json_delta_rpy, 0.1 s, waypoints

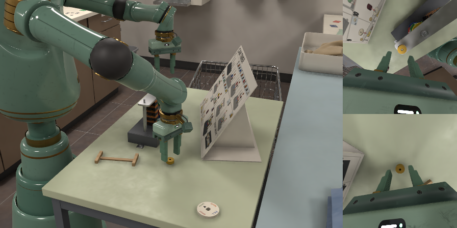R 413 -317 36, 0 0 -100, -83 -55 0, 46. L 466 11 193, 1 0 -100, -100 -9 -1, 46. Base. Camera 189 -1278 662, 20 87 -44, 97 -23 0

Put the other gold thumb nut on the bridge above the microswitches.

{"right": {"position": {"x": 0.1, "y": 0.2, "z": 0.7}}, "left": {"position": {"x": 6.7, "y": 46.3, "z": -3.1}, "rotation": {"roll": -0.3, "pitch": 0.4, "yaw": 14.1}}, "base": {"forward": 0.1, "left": -0.1, "turn_left": 0.0}}
